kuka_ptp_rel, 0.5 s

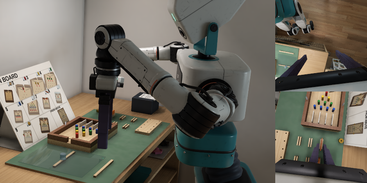R joints 78 83 -84 85 -76 79 -71, 427 -497 65, 9 25 -97, 94 -34 0, 17. L joints 121 72 -89 110 -69 115 -137, 359 361 289, 0 0 -100, 0 100 0, 128. Torso joints 330. Base. Camera 280 1494 733, 0 -96 -27, -100 -2 7

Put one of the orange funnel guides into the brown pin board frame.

R: PTP_REL {A1 -1.06, A2 -0.35, A3 -0.48, A4 -0.23, A5 0.04, A6 -1.52, A7 -0.25}
